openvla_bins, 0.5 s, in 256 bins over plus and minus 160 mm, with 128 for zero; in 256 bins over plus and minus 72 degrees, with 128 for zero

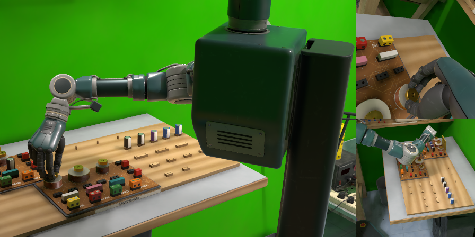R -327 141 1390, -4 93 37, -29 34 -89, 19, tips 15 28 124, 24 62 125, 7 62 125, -10 40 63, -21 40 56. Base. Camera 705, 4 -93 -36

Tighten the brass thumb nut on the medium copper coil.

128 128 128 123 216 162 7 128 131 127 128 127 127 128 126 127 128 128 125 128 129 126 128 128 128
